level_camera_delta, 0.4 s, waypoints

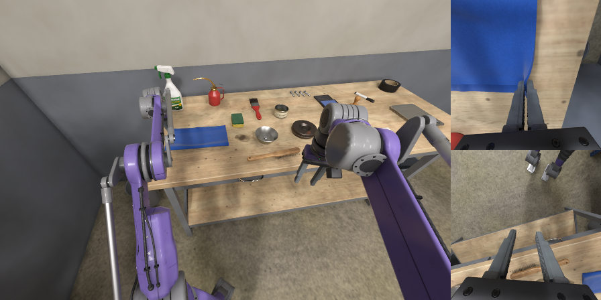R 253 477 307, 0 100 0, -97 0 22, 37. L -301 632 724, 2 98 21, -98 6 -19, 4. Camera 1558, 0 74 68, 100 0 0

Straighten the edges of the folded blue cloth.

R500500500 L500500500500500500515
